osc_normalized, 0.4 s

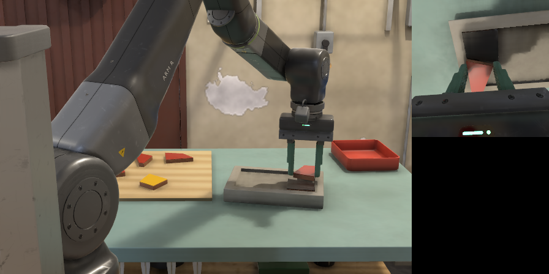R 560 -392 55, 0 0 -100, 21 98 0, 45. Base. Camera -498 -186 436, 96 1 -28, 0 -100 -1

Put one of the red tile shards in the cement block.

[0.006, -0.001, -0.008, 0.000, 0.000, 0.000, 0.29, 0.000, 0.000, 0.000]
